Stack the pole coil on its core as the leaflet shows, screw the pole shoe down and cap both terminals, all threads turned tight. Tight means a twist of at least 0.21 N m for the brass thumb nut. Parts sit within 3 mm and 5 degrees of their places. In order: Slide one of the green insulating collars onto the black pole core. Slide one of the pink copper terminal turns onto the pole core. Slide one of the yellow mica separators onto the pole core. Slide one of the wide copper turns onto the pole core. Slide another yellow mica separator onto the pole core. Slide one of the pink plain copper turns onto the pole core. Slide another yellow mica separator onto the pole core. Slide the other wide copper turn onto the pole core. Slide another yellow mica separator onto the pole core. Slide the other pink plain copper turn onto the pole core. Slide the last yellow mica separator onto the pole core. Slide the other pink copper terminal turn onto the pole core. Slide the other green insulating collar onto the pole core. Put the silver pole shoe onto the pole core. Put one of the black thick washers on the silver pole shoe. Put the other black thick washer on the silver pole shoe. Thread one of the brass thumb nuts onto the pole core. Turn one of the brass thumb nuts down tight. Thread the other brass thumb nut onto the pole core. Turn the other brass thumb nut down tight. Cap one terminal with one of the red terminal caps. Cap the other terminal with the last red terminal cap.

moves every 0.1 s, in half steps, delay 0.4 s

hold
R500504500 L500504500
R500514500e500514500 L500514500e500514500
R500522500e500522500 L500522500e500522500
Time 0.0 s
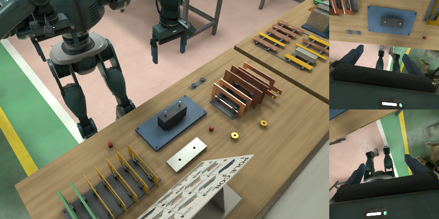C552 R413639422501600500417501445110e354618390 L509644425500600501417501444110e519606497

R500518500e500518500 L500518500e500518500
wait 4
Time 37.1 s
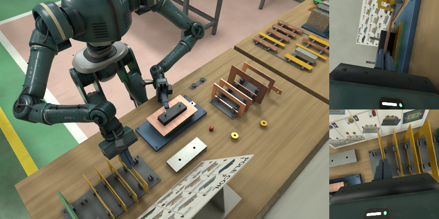C552 R476689340534586462425500434001e389663380 L508705412520508402497600508010e544680521

R539506583439458502500 L476494527e496504510
R541506587438456504500 L464492543499498502500e494510519
R541506587439456505500 L466486550499496504512
R542504588439456505500 L487480548501488514500
R541504590438456504500 L515472540502478525500
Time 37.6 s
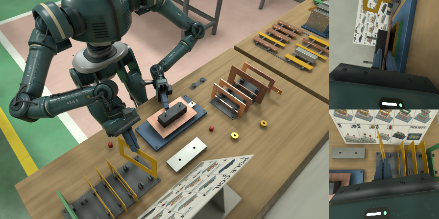C552 R484681356546566440447466422001e387664381 L506705414520510403497600509013e544680521

R543504591439456502500 L549460530501468541500
R541504592441456504500 L574450522502460552500
R543504594438456504500e517514507 L588450519502456558500e514480505
R541506592438456504500e520510504 L592458517502454558500e517476499
R538508593441458504500e520508504 L596468512502452558500e515478498
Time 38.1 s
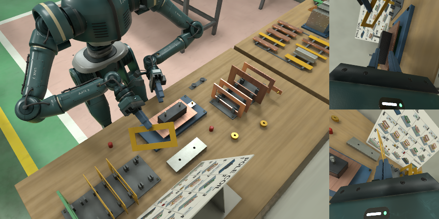C552 R494683378568535435477426437001e389672384 L504699425530514406481598508025e543681528

R535512590444460504500 L597480508502452558500
R526528568458470503500 L600490505504454559500
R515544540475482502500 L601496504504454559500
R507542519489492501500 L599498502502452558500
R502534507 L597498502501454559500
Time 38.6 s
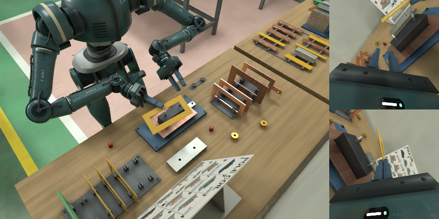C552 R505685404590506457498402483001e394675386 L529688430553539425433573490025e547676529

R500524497 L595498501502454561500
R500516497 L592500501502454558500
R500508500 L578508499502462549500e507484474
R500504500 L561516500502470540500
R500502500 L533512499501482523500
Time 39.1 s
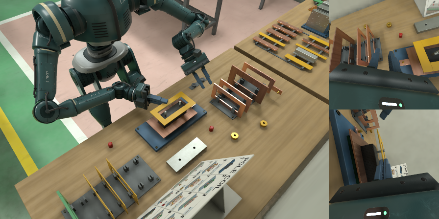C552 R508695412595500467500400500001e395680389 L559687430548574452415524452025e550671526

L510504498
hold
hold
hold
hold
